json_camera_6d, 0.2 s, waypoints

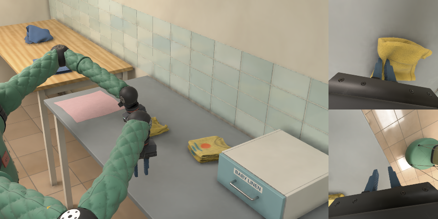R -86 232 1490, 0 89 45, -95 15 -29, 28. L -125 100 2013, 21 80 57, 80 -47 37, 8. Base. Camera 1020, 1 -89 -45
{"right": {"position": [-0.086, 0.232, 1.490], "rotation": [0.322, 0.427, -0.845, -0.947, 0.145, -0.287], "gripper": 0.028}, "left": {"position": [-0.125, 0.100, 2.013], "rotation": [-0.561, -0.378, 0.736, 0.802, -0.469, 0.370], "gripper": 0.008}, "base": [0.000, 0.000, 0.000]}

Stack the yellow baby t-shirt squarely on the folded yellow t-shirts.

{"right": {"position": [-0.086, 0.232, 1.490], "rotation": [0.322, 0.427, -0.845, -0.947, 0.146, -0.287], "gripper": 0.028}, "left": {"position": [-0.123, 0.093, 2.012], "rotation": [-0.561, -0.377, 0.737, 0.798, -0.484, 0.360], "gripper": 0.005}, "base": [0.000, 0.000, 0.000]}
